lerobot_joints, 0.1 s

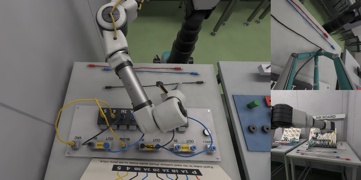R joints 81 44 -93 68 -61 103 112, 474 -190 32, -60 31 -73, 7 94 34, 0, tips 0 -5 200, 3 3 200, -5 5 200. Torso joints 306. Base. Camera 762 -381 654, -43 0 -90, 3 100 -1
{"j1.pos": 81.1, "j2.pos": 43.7, "j3.pos": -92.7, "j4.pos": 67.6, "j5.pos": -61.3, "j6.pos": 102.7, "j7.pos": 111.6, "grip.pos": 0, "thumb_x.pos": 0.0, "thumb_y.pos": -4.8, "thumb_z.pos": 199.8, "index_x.pos": 2.9, "index_y.pos": 3.3, "index_z.pos": 199.5, "middle_x.pos": -5.3, "middle_y.pos": 5.0, "middle_z.pos": 200.0, "t1.pos": 305.7, "forward.pos": 0.0, "left.pos": 0.0, "turn_left.pos": 0.0}

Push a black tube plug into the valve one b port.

{"j1.pos": 82.2, "j2.pos": 44.0, "j3.pos": -92.3, "j4.pos": 68.0, "j5.pos": -60.8, "j6.pos": 103.9, "j7.pos": 112.3, "grip.pos": 2, "thumb_x.pos": 0.0, "thumb_y.pos": 5.7, "thumb_z.pos": 196.3, "index_x.pos": -8.1, "index_y.pos": -4.8, "index_z.pos": 194.4, "middle_x.pos": 7.1, "middle_y.pos": -4.1, "middle_z.pos": 194.4, "t1.pos": 305.7, "forward.pos": 0.1, "left.pos": 0.0, "turn_left.pos": 0.0}
